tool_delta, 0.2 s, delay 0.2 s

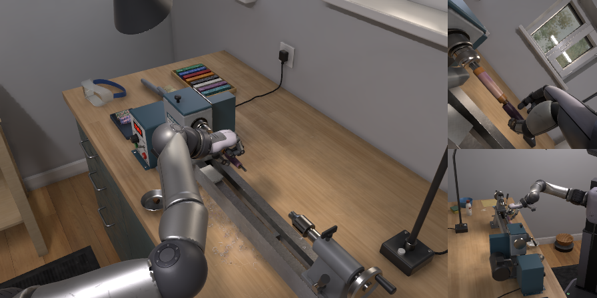R 21 591 750, 35 91 22, 77 -41 49, 12, tips 13 22 104, 13 57 105, 5 37 61, -8 33 55. Camera 817, 0 60 80, 100 0 0

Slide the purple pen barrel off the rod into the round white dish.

R500499503500500500496t500503500i500497500m501500501r500501501
